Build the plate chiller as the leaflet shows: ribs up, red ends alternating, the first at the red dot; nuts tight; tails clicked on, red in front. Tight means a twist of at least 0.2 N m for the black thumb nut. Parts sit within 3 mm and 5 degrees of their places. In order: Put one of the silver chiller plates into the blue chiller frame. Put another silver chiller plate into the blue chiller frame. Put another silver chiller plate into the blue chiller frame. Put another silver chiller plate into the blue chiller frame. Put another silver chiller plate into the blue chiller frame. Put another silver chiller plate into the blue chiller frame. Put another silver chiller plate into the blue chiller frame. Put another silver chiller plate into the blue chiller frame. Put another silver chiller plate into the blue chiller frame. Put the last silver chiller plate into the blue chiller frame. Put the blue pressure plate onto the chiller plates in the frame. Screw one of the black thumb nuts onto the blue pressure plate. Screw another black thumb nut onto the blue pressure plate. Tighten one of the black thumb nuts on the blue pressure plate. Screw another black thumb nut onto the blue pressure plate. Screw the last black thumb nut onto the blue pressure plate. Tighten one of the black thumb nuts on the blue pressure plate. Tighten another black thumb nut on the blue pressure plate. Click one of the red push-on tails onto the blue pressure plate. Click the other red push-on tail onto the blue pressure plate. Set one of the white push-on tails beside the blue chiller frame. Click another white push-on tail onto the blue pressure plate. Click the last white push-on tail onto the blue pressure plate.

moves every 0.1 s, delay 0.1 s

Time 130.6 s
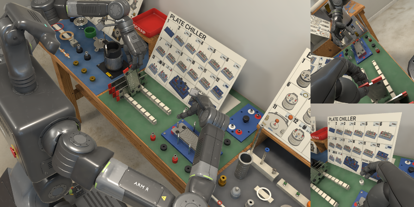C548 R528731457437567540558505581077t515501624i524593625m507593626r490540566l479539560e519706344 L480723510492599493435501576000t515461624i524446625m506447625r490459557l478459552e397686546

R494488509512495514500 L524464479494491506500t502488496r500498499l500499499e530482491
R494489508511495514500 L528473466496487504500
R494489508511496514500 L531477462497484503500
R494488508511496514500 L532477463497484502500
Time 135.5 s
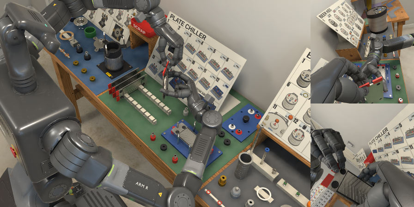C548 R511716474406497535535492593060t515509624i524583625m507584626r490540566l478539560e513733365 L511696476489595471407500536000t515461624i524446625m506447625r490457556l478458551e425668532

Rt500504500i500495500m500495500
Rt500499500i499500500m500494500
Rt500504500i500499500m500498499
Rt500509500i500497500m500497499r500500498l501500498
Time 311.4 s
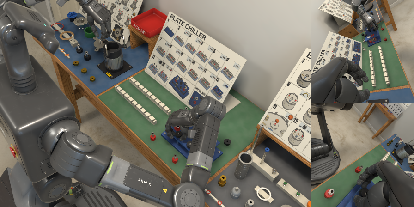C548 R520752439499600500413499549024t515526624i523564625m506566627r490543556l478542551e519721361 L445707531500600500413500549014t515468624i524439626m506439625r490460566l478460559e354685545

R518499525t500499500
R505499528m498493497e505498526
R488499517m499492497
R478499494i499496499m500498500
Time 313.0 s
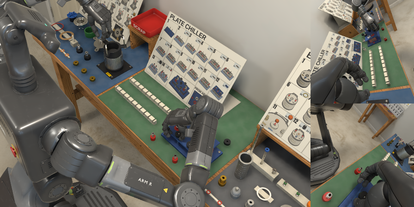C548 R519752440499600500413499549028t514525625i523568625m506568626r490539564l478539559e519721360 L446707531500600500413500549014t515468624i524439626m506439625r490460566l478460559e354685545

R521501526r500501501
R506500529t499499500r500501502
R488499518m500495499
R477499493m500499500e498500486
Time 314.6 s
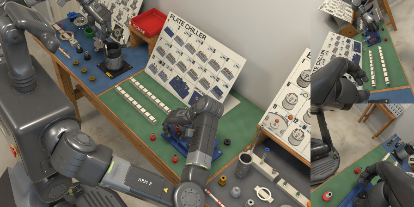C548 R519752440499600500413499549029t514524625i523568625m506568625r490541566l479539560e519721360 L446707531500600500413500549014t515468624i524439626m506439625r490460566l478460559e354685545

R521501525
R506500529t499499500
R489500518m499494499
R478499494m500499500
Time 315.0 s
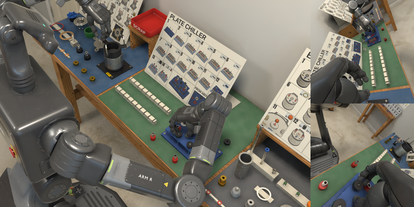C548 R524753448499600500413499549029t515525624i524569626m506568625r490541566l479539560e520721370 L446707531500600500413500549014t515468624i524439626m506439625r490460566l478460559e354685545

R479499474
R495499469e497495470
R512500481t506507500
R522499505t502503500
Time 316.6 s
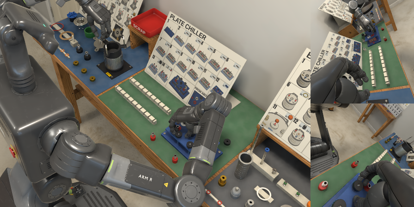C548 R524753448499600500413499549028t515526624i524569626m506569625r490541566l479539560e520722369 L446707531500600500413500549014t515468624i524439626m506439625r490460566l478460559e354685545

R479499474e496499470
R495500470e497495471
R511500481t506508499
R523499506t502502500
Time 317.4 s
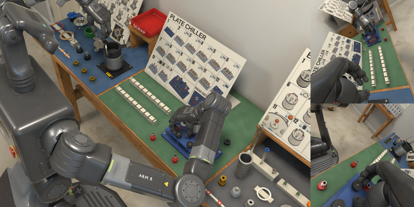C548 R524753448498600500413499549027t515526624i524569626m507567625r490541566l479539560e521721370 L446707531500600500413500549014t515468624i524439626m506439625r490460566l478460559e354685545

R479500475m500502501
R495500470t504503500
R511501480t508508500
R522500504t503504500
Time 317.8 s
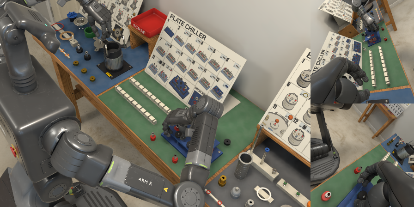C548 R519753440499600500413499549029t514524624i523568625m506568625r490541566l479539560e519721361 L446707531500600500413500549014t515468624i524439626m506439625r490460566l478460559e354685545

R520501524t501501500
R504500528t499500500
R487498517t499499500m499495499
R478497493m500499500
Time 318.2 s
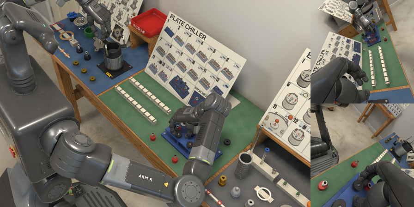C548 R523753448499600500413499549028t515526624i524569626m507568625r490541566l479539560e520722370 L446707531500600500413500549014t515468624i524439626m506439625r490460566l478460559e354685545

R480497474
R496498470
R512498481t507508499
R521499505t502503500e505494511
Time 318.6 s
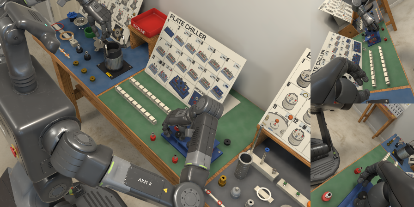C548 R519753440500600500413499549029t514524625i523568625m507568626r490541566l479539560e519721361 L446707531500600500413500549014t515468624i524439626m506439625r490460566l478460559e354685545

R520500524
R514499523t499500500
Rm499495498
Ri499495499m499499499
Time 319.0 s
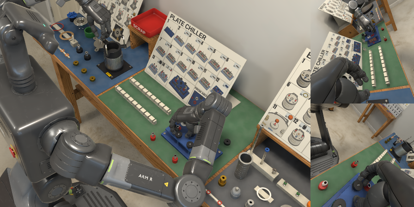C548 R525753446498600500413499549029t517526624i524572626m507568626r490541566l479539560e521721369 L446707531500600500413500549014t515468624i524439626m506439625r490460566l478460559e354685545

Ri499494499
R500500499t497498500i499493499m500501500
R492501504
R483502505i500492498
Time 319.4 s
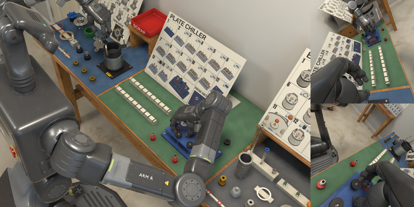C548 R525753447499600500413499549029t516526624i524571626m506568625r490541566l479539560e521721369 L446707531500600500413500549014t515468624i524439626m506439625r490460566l478460559e354685545

R477501490i500496499
R480500473t501500500i500501500
R496500470i500503501
R513500481t506508500i500503501
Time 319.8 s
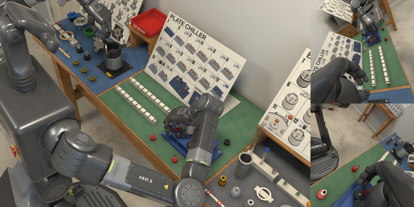C548 R518754442499600500413499549030t513522624i523566625m506568625r490541566l479539560e519722360 L446707531500600499413500549014t515468624i524439626m506439625r490460566l478460559e354685545

R523500504t501502500
R521501524
R505500528
R488499518m499492499
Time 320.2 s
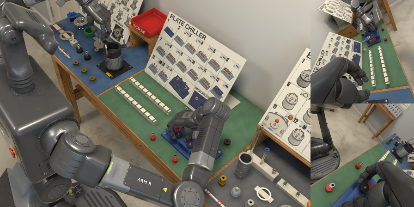C548 R524754444498600500413498549032t515526624i525573626m507571626r490541566l479539560e520722368 L445707531500600500413500549014t515468624i524439626m506439625r490460566l478460559e354685545

R478498495i499496499m500498500
R481498474
R496499470m500501500
R512500481t503506499i500501500
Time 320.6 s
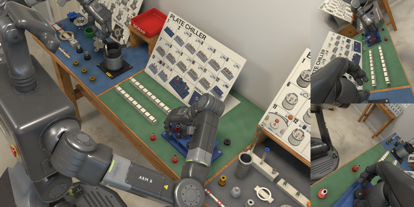C548 R518754441499600500413499549030t514523625i523567625m506568625r490541566l479539560e519722361 L446707531500600499413500549014t515468624i524439626m506439625r490460566l478460559e354685545

R522501506t501502500
R520501527
R506500530t500499500m499495499
R490499518m499493498e502500511
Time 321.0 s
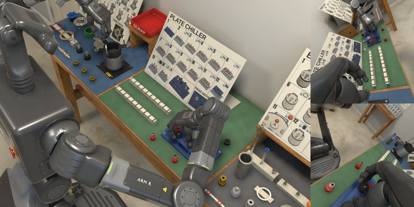C548 R524754445498600500413498549031t515526624i524573626m506571626r490541566l479539560e520722369 L445707531500600500413500549014t515468624i524439626m506439625r490460566l478460559e354685545

R479499494i500497500m500498500
R479500474
R495500470m500501500
R512499481t504506500m500501500
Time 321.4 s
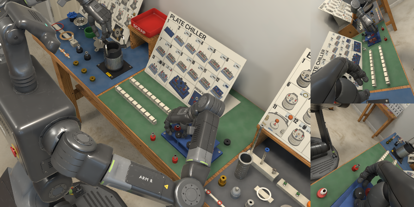C548 R518754442499600500413499549030t513523624i524568626m506568625r490541566l479539560e519722361 L446707531500600500413500549014t515468624i524439626m506439625r490460566l478460559e354685545

R523498505t501502500
R520499524
R506500528
R489500518m499492498
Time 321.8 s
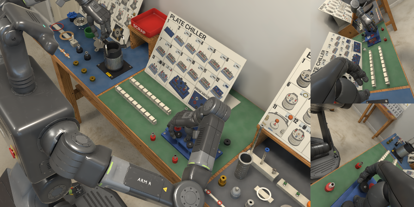C548 R525754444498600500413499549032t516526624i526573626m507572626r490541566l479539560e520722368 L445707531500600500413500549014t515468624i524439626m506439625r490460566l478460559e354685545

R479500495i498496499m500497499
R479498475m500499500
R492498477m500501500
R506498492 Ll501501500
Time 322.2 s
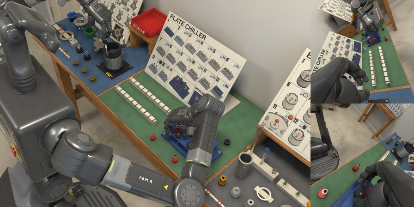C548 R518754441499600500413499549029t515524624i523568625m506568625r490541566l479539560e519722361 L446707531500600499413500549014t515468624i524439626m506439625r490460566l478460559e354685545

R512500506
R510500513500499500500
R505499510500495500500
R502498503500493500500
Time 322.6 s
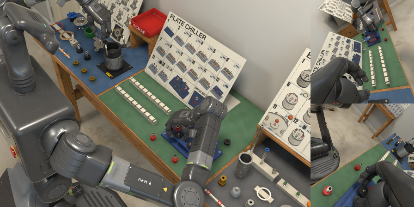C548 R522754444499600500412499548028t515525624i523568625m506569625r490541566l479539560e520722366 L446707531500600500413500549014t515468624i524439626m506439625r490460566l479461559e354685545

R500499499500494500500
hold
hold
hold
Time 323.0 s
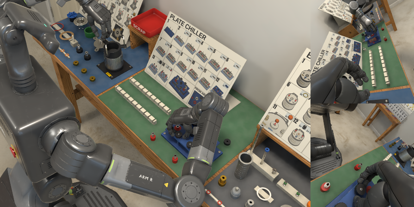C548 R522754444499600500409499542028t515526624i523568625m506569625r490541566l479539560e520722368 L446707531500600500413500549014t515468624i524439626m506439625r490460566l479461559e354685545

R499498500t500505500i501495500m500496500
R499497501
R499497501m500496500
R499498500t500499500i500497500m500496500
Ri499500500m500496500
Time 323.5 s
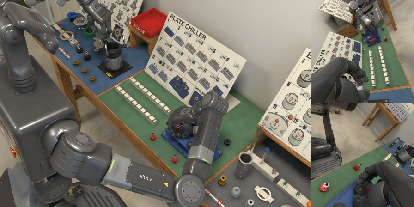C548 R522753445499600500409499542021t515528625i524564626m506564625r490541566l479539560e520722368 L446707531500600500413500549014t515468624i524439626m506439625r490460566l479461559e354685545

Rm500496500
Rm500495500
Rt500502500i500499500m501500500
Rt501512497i500494498m500496498r500500498l500501499
R500499498500501500500t501517496i499491498m500494497r500500497l500500497
R500499498500504500500t501517495i499491497m499493496l501500497
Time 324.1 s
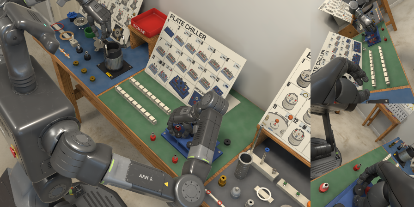C548 R522753445499600500409499542019t515528624i524563625m507561625r490541565l479539559e520722368 L446707531500600500413500549014t515468624i524439626m506439625r490460566l479461559e354685545

R499499499500508500500t502519494i498490497m499491496r500500497l501500497
R500499499500510500500t503522492i498489496m499490495r500500497l501500497
R500499499500512500500
R500498499500514499500t505522492i498488496m500490495r500500497l500500498e498497486
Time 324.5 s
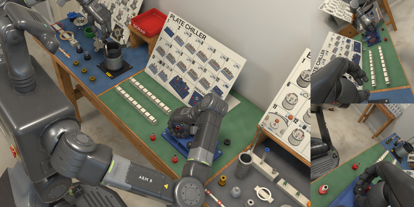C548 R522753445499600500415499552016t513530624i524562625m506560624r490541561l480539555e519722365 L446707531500600500413500549014t515468624i524439626m506439625r490460566l479461559e354685545

R499498499500516500500t506524491m500489495l500500498
R499498499501517500500t507526490i498486495m500488495r499500497l500500498
R499498499501517500500t508530488i497484494m499487494l500501498
R499499499500518500500t510529488r500501498
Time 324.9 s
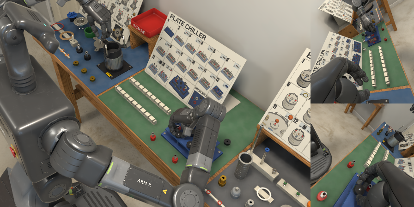C548 R522753445499600500429499570015t510531623i524561625m506560624r490540559l479539553e518722359 L446707531500600500413500549014t515468624i524439626m506439625r490460566l479461559e354685545

R500499500500519500500m499486493l500501499
R500498500500515500500t513529488r500501499l500501499
R500498500500510500500
R499498500500508500500m500487494r499501499l500501499
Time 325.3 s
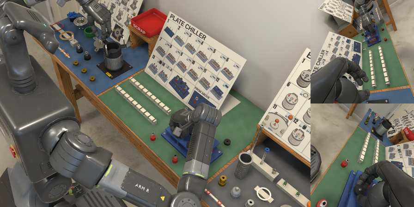C548 R522753445499600500446499584014t510531623i524561625m505559624r490541557l479541552e517722354 L446707531500600500413500549014t515468624i524439626m506439625r490460566l479461559e354685545

R499498500500507499500
R499498499500507499500t514530487r500501499
R499498499500507500500
R500499499500508500500
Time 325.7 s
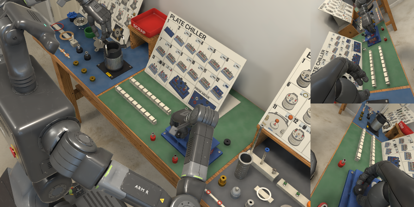C548 R522753445499600500454500589014t510531623i524561625m506559624r490542556l478541551e516722352 L446707531500600500413500549014t515468624i524439626m506439625r490460566l479461559e354685545

R499499499500508500500t515530488i497484494r500501500
R499498499500507500500
R499498499500507500500t516530487
R499499499500507500500
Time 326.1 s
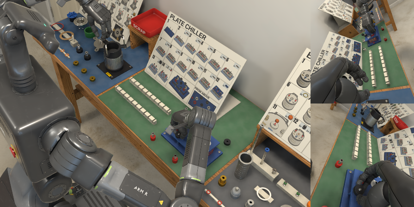C548 R522753445499600500463499593014t510531623i524561625m506559624r490543556l478541551e516721350 L446707531500600500413500549014t515468624i524439626m506439625r490460566l479461559e354685545

R499499499500508500500
R499499499500508500500t517530487i497483493
R499499499500497500500
hold
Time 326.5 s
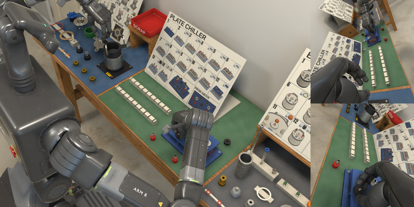C548 R522753445499600501472499596014t511531623i525561625m506559624r490543556l478541551e515721349 L446707531500600500413500549014t515468624i524439626m506439625r490460566l479461559e354685545

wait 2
Rt516531486i496482492m499489494
Rt509516495i497491497m500494497
Rt500499500i499500500m501500500
Ri500501500m501501500
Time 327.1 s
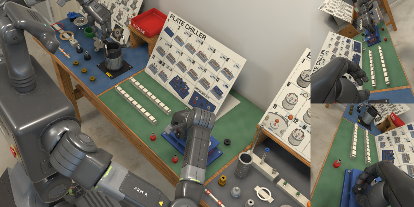C548 R523753445499600500466499594015t512531624i525562625m506559624r490543556l478541551e515721350 L446707531500600500413500549014t515468624i524439626m506439625r490460566l479461559e354685545

Rt501498500i500501500m500501500
Rt501499500i500502500m500502500
Rt501498500i500503500m500503500
Rt502493500i500508500m500510500r500499502l500500502
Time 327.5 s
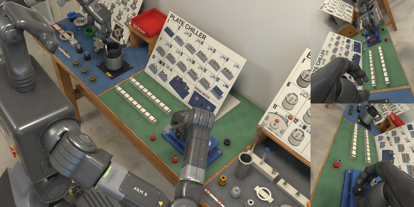C548 R522753445499600500467499594021t512527624i525565625m506562625r490543556l478541551e515721350 L446707531500600500413500549014t515468624i524439626m506439625r490460566l479461559e354685545

Rt503491500i499508500m500514500r500498506l500499503
Rt503494500m500510500r500499505l501498506
Rm500504501r500499503
Rt501501500r500499505l500499505
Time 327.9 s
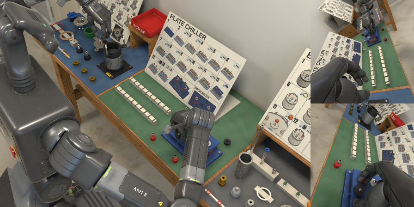C548 R522753445499600500467499594038t515520624i524573625m506573625r490541561l479540556e515721350 L446707531500600500413500549014t515468624i524439626m506439625r490460566l479461559e354685545

Rl500500503
Rl500500502
hold
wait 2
R501493500
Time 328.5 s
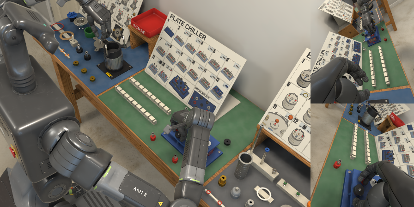C548 R522753445499600501467499594037t515521624i524573625m506573625r490540566l478539559e515721350 L446707531500600500413500549014t515468624i524439626m506439625r490460566l479461559e354685545

R503482500500501500500
R514476501500504500500
R531478502500510500500
R545484503500514500500
